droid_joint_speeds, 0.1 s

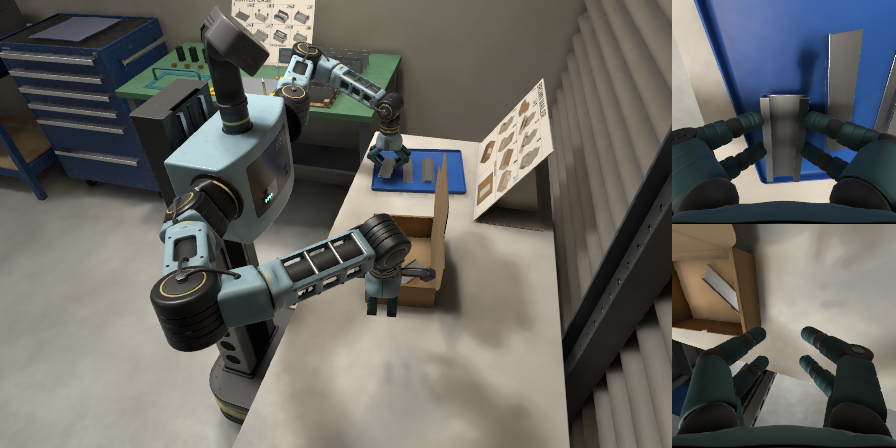R joints 118 59 -112 110 -64 78 -54, 434 -190 978, -5 25 -97, 18 -95 -26, 36, tips 18 -26 131, 19 26 131, -19 26 131, -19 -26 131. L joints 76 110 -96 122 -96 71 15, 290 468 824, 0 0 -100, 100 5 0, 33, tips 19 25 111, 19 -25 111, -19 -25 111, -19 25 111. Torso joints 646. Base. Camera 559 -737 1687, -27 69 -67, 95 32 -6

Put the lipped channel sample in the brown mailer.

[-0.01, 0.00, 0.00, -0.01, 0.00, 0.00, -0.01, 0.68, 0.000, 0.000, 0.000, 0.000, 0.000, 0.000, 0.000, 0.000, 0.000, 0.000, 0.000, 0.000, 0.24, -0.28, 0.41, 0.34, 0.20, 0.59, 0.08, 0.83, 0.000, 0.000, 0.000, 0.000, 0.000, 0.000, 0.000, 0.000, 0.000, 0.000, 0.000, 0.000, 0.001, 0.000, 0.000, 0.00]
